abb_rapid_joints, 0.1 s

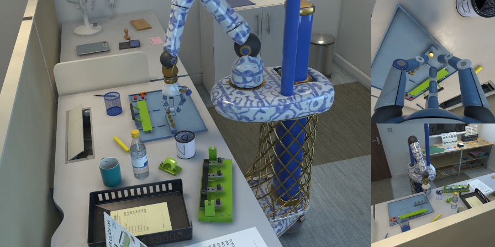R joints 28 32 25 132 -36 23 14, 389 -33 131, -1 0 -100, 97 22 -1, 22, tips 0 -19 147, 17 9 146, -17 10 146. Torso joints 593. Base. Camera 635 1588 1106, -15 -83 -54, -97 22 -6
MoveAbsJ [28.2,32.1,25.2,132.3,-35.8,22.7,14.3], vmax, fine, tool0;
g_MoveTo 22.4;
Set_thumb [0.0,-19.2,146.9];
Set_index [16.6,9.4,146.4];
Set_middle [-16.7,9.6,146.5];
Set_torso [592.7];
Set_base [0.0,0.0,0.0];

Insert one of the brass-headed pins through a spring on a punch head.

MoveAbsJ [26.3,36.3,20.0,130.1,-38.4,19.5,16.4], vmax, fine, tool0;
g_MoveTo 22.5;
Set_thumb [0.0,-19.4,146.9];
Set_index [16.8,9.5,146.5];
Set_middle [-16.6,9.5,146.5];
Set_base [0.1,-0.1,0.0];
